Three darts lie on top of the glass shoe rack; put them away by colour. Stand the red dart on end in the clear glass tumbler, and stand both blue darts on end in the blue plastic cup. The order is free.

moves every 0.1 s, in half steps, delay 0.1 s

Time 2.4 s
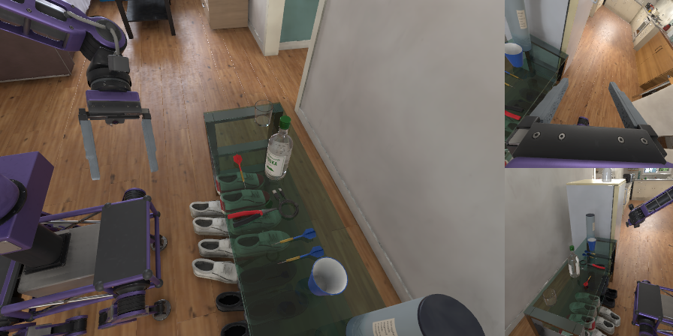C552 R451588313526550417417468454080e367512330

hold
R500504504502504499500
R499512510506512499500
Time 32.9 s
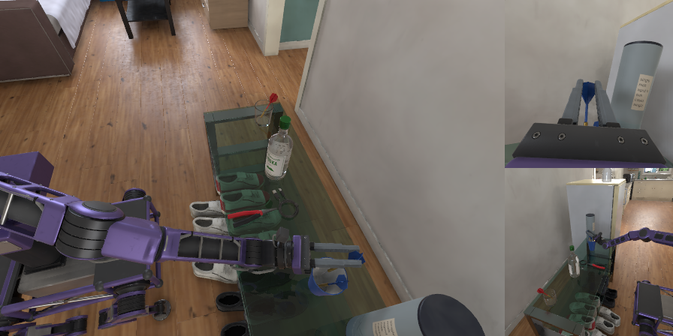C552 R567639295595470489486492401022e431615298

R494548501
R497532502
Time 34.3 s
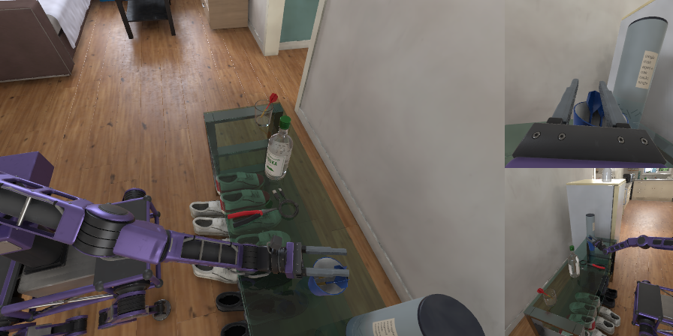C552 R565649295595470489486491401040e430621300

R460478503
R441466508500500500511
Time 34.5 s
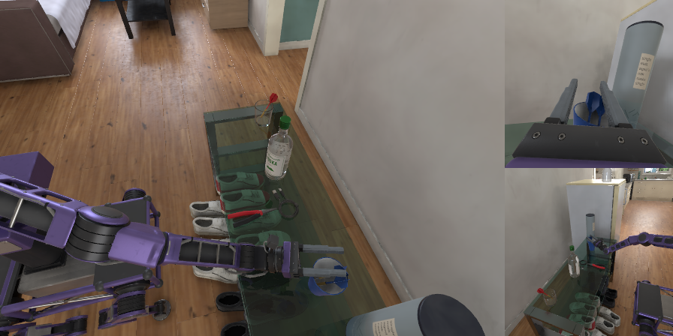C552 R561647296595470489486492401044e430614294

R431452509
R428446509499500498511
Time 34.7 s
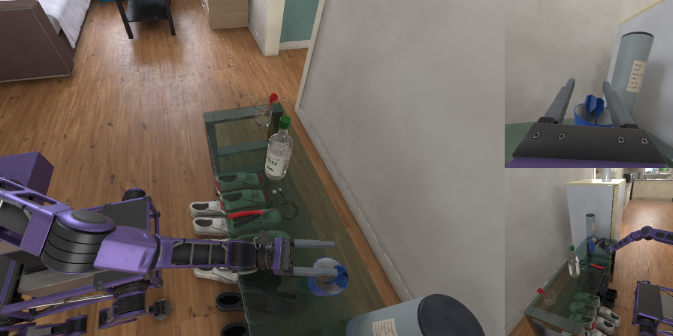C552 R554642297595470489486492401055e429603287

R425442508
R428444509500498500504e474414462
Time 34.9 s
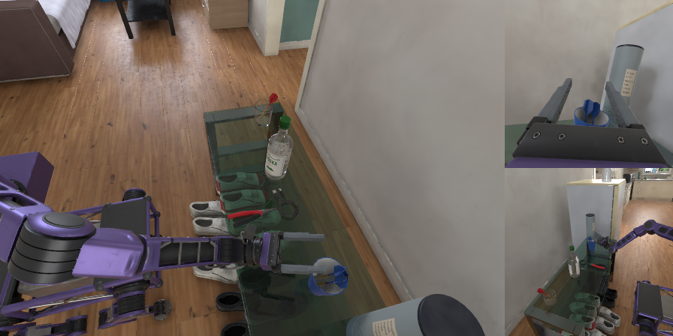C552 R546636297595470489485491401066e426594281

R446454507e481436476
R465470505e486462485
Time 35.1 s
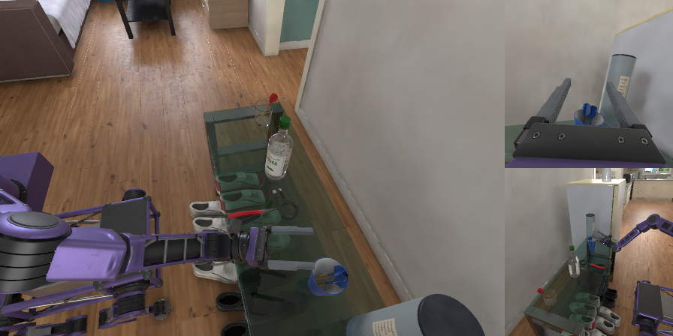C552 R539630298595470489486491401070e424586278

R483486503e493484492
Re497492499
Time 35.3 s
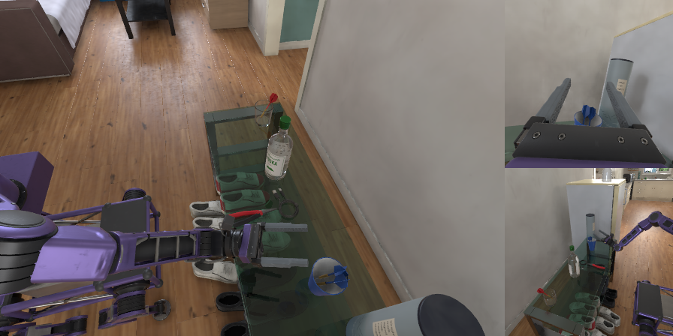C552 R537629298595470489486491401070e423584277

R500500500
hold
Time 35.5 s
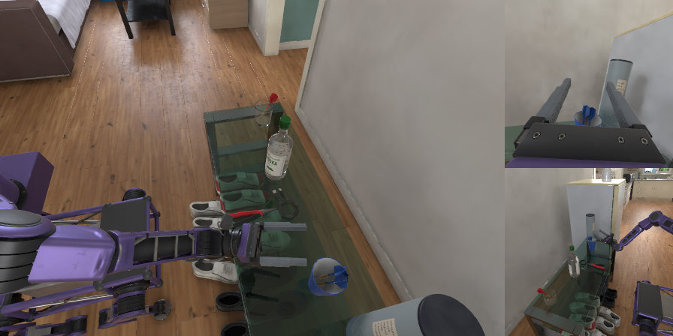C552 R537629298595470489486491401070e423583277

hold
hold
